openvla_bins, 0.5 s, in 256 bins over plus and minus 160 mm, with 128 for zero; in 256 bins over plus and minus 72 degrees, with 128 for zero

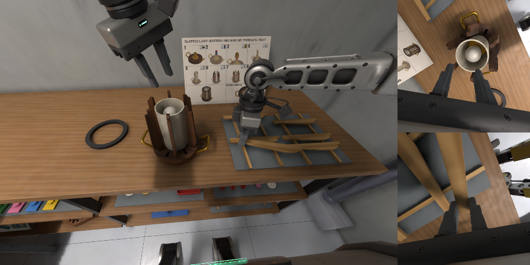R 146 23 454, 1 77 64, -22 62 -75, 20. L -90 -134 316, 17 50 85, -64 71 -29, 36. Base. Head -5 48. Camera 430, 0 -67 -74

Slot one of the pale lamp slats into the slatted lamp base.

134 116 120 112 152 150 0 175 137 105 142 158 137 84 128 128 128 128 128
